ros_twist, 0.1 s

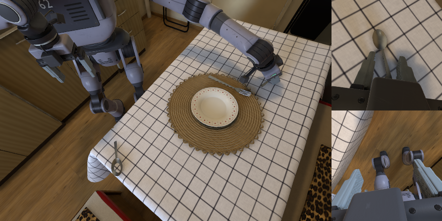R 400 46 194, 0 0 -100, 0 -100 0, 94. L 427 784 19, -1 64 -77, 100 2 0, 40. Camera 787 311 538, -49 0 -87, 16 98 -8

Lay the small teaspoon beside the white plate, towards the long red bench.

right_twist: {linear: {x: 0.000, y: 0.000, z: 0.000}, angular: {x: 0.00, y: 0.00, z: 0.00}}
right_gripper: {position: 0.094}
left_twist: {linear: {x: 0.000, y: 0.000, z: 0.000}, angular: {x: 0.00, y: 0.00, z: 0.00}}
left_gripper: {position: 0.030}
